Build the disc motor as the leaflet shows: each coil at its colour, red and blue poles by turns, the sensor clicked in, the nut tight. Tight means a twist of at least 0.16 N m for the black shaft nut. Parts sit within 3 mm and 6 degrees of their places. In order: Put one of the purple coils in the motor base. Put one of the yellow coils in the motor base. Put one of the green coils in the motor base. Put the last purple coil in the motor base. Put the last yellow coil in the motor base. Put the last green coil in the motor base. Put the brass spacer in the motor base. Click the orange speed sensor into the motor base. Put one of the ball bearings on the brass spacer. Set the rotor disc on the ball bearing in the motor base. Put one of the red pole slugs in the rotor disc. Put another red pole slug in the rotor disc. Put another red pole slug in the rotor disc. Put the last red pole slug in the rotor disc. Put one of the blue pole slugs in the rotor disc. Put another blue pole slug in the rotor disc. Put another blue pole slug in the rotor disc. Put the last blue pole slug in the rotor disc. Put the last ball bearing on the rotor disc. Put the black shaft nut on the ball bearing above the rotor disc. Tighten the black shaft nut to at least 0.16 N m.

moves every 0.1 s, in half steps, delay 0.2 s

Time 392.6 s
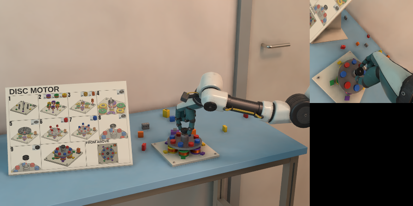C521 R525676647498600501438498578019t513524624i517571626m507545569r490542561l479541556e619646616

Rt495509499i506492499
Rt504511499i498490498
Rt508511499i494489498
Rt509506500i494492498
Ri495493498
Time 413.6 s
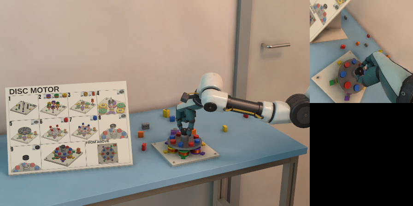C521 R525677648498600501438498578015t516527625i515568626m507545569r490542561l479541556e619646616

Rt489500500i509500500
Rt483505500i515496500
Rt483508500i516492500
Rt491509500i509492500
Rt501510499i501491499
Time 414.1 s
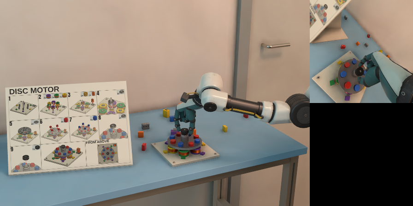C521 R525677647498600501438498578016t503526625i526569626m507545569r490542561l479541556e619646616

Rt508511499i495489498
Rt508510499i494490498
Rt509505500i495493498
Ri495494498
Rt510505499i494494497
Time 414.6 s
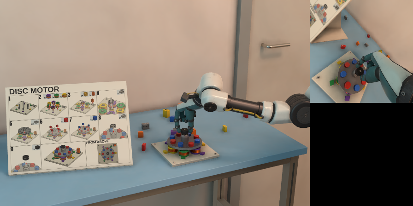C521 R525677647498600501438498578003t500535624i530561626m507545569r490542561l479541556e619646616

Rt511505498i493494497
Rt513506498i492494497
Rt513507497i492493497
Rt512508497i492492497
Rt511510497i495491498
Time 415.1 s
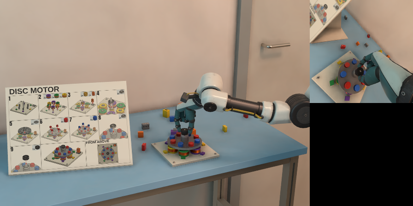C521 R525677647498600501438498578011t506530624i523566626m507545569r490542561l479541556e619646616

hold
Rt504498500i499502500
Rt502496500i499504500
Rt500496500i500504500
Rt492498500i506502500
